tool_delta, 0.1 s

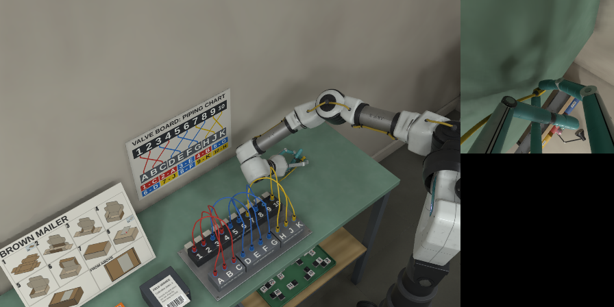R 250 1548 1365, 65 48 59, 36 -88 32, 39, tips 0 54 154, 10 3 200, -12 5 201. Base. Camera 1565, -1 74 67, 100 2 0

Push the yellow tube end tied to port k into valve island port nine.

R499542481505500500485t500499500i494500498m505499499 B500500500
